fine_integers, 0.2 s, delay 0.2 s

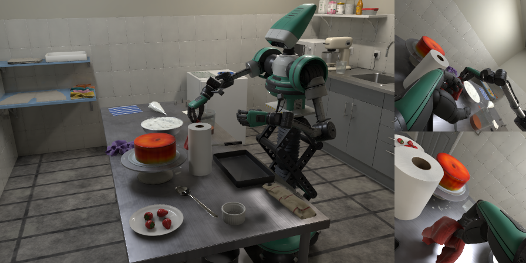R 592 70 1034, 7 2 -100, 98 17 8, 0, tips 15 38 125, 21 50 125, 4 48 126, -13 47 122, -28 49 109. L 400 248 1119, 0 -100 -9, -100 0 0, 45, tips 15 -17 124, 21 -77 125, 4 -76 125, -13 -77 122, -28 -80 109. Base. Camera 1141 1676 1594, -31 -89 -34, -94 33 -1
59154,7033,103444,19923,23675,959,0,1502,3792,12548,2102,4954,12526,445,4843,12609,-1292,4725,12194,-2781,4856,10923,40004,24831,111883,12728,-12759,11681,4511,1506,-1658,12433,2120,-7692,12549,445,-7645,12533,-1279,-7725,12208,-2794,-7968,10901,0,0,0

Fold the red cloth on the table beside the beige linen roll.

56347,6597,107161,19933,23688,914,0,1690,6087,11660,2003,4084,12139,484,4167,12229,-1292,4718,12195,-2773,4852,10923,39996,24828,111883,12732,-12759,11681,4533,1515,-1648,12433,2093,-7666,12525,401,-7647,12545,-1261,-7757,12227,-2810,-7905,10912,4,-8,1
